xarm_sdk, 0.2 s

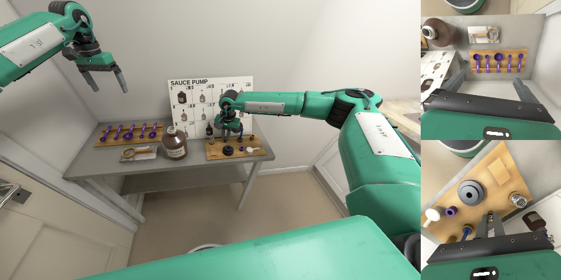R 619 -179 43, 0 0 -100, 50 87 0, 13. L 720 277 293, 0 0 -100, 26 97 0, 110. Camera 136 -14 548, 68 -12 -72, -18 -98 0
right.set_servo_cartesian([618.8, -179.4, 42.6, -180.0, 0.1, 150.2])
right.set_gripper_position(98)
left.set_servo_cartesian([719.8, 276.9, 293.0, -179.9, 0.0, 165.0])
left.set_gripper_position(850)

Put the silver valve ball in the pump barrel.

right.set_servo_cartesian([618.1, -178.1, 69.7, -180.0, 0.1, 150.2])
right.set_gripper_position(80)
left.set_servo_cartesian([719.5, 276.7, 293.3, -179.9, 0.0, 165.0])
